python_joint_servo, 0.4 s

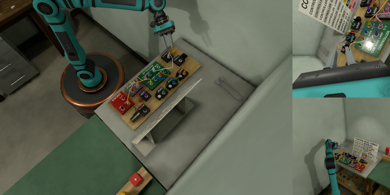R joints -60 -2 105 -49 67 -55, 512 464 212, 73 -14 -67, -56 -69 -46, 26. Camera 1059 23 1019, -39 18 -90, 55 84 -7
arm.servo_j([-1.043, -0.032, 1.830, -0.862, 1.166, -0.957])
arm.gripper.move(0.026)

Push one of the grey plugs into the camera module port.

arm.servo_j([-1.018, 0.071, 1.677, -0.762, 1.274, -0.746])
arm.gripper.move(0.029)
